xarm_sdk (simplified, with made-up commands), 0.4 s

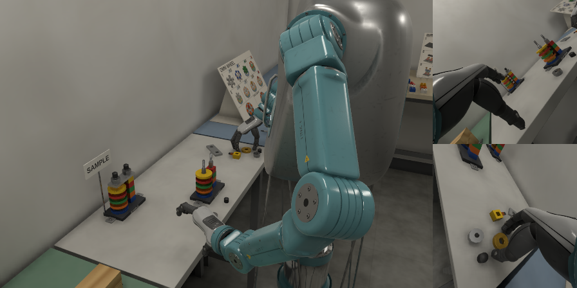R 306 -383 15, 0 0 -100, 86 51 0, 52, tips 15 13 124, 21 80 125, 4 80 125. L 274 250 82, 55 -33 -77, -66 40 -64, 96, tips 15 12 123, 21 -106 124, 4 -106 125. Base. Camera -36 970 710, 30 -85 -44, -94 -33 0
right.set_servo_cartesian([306.5, -383.5, 14.7, 180.0, 0.1, 120.6])
right.set_gripper_position(460)
right.move_thumb(15.0, 13.2, 124.0)
right.move_index(21.2, 80.0, 125.5)
right.move_middle(4.3, 80.2, 125.3)
left.set_servo_cartesian([273.9, 249.7, 81.9, -140.1, -0.1, -121.1])
left.set_gripper_position(850)
left.move_thumb(15.2, 12.0, 123.1)
left.move_index(21.2, -105.7, 124.2)
left.move_middle(4.1, -106.2, 125.3)
base.move(0.0, 0.0, 0.0)

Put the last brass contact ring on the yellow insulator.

right.set_servo_cartesian([306.4, -383.5, 14.7, 180.0, 0.1, 120.6])
right.set_gripper_position(341)
right.move_thumb(15.1, 20.3, 124.6)
right.move_index(21.1, 72.6, 125.5)
right.move_middle(4.3, 72.6, 125.3)
base.move(-0.1, 0.1, 0.0)
